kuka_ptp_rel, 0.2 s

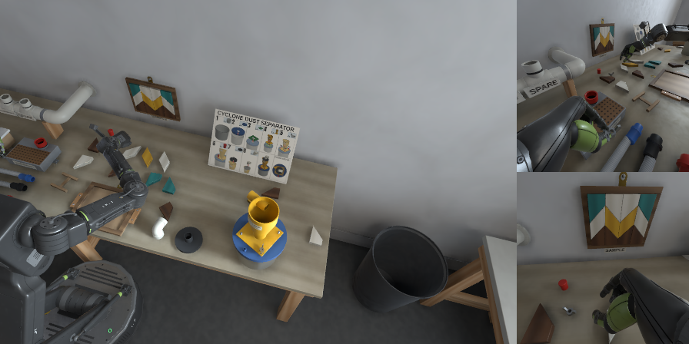R joints 65 22 -72 80 31 -56 98, 647 -13 95, 21 54 -82, 93 -37 0, 14, tips 15 27 124, 15 68 126, 6 43 74, -10 40 67, -21 39 59. L joints 59 86 -71 82 141 -66 -38, 399 419 127, -26 -51 -82, -88 47 -1, 0, tips 17 -40 124, 16 -53 125, 7 -45 62, -10 -43 56, -22 -42 51. Torso joints 401. Base. Camera -231 -885 1314, 60 10 -80, 26 -96 7

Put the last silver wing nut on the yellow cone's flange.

R: PTP_REL {A1 -0.86, A2 -3.66, A3 -0.31, A4 -3.03, A5 -2.35, A6 0.30, A7 1.14}
R: GRIP(13.8)
L: GRIP(0.6)
